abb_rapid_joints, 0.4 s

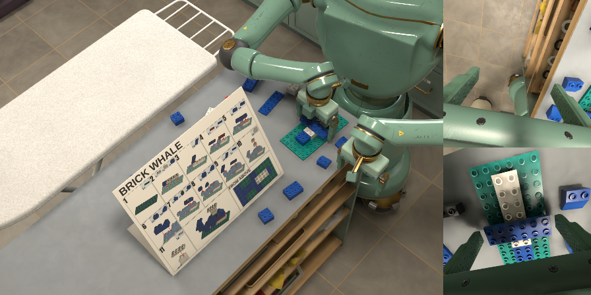R joints 91 16 -74 111 133 -135 -22, 432 -24 879, 0 0 -100, 27 96 0, 110. L joints 112 35 -92 94 133 -113 85, 554 165 914, -1 1 -100, -20 -98 0, 110. Torso joints 199. Base. Camera 1298 337 2179, -42 -36 -83, -54 84 -8
T_ROB_R: MoveAbsJ [91.4,16.3,-73.7,111.4,132.6,-135.1,-21.7], vmax, fine, tool0;
T_ROB_R: g_MoveTo 109.8;
T_ROB_L: MoveAbsJ [112.4,35.0,-91.8,94.4,133.4,-112.9,84.9], vmax, fine, tool0;
T_ROB_L: g_MoveTo 110.0;
Set_torso [198.6];
Set_base [0.0,0.0,0.0];

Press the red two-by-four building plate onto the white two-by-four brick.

T_ROB_R: MoveAbsJ [93.5,16.2,-73.7,111.3,134.5,-134.8,-21.3], vmax, fine, tool0;
Set_base [0.0,-0.1,0.0];
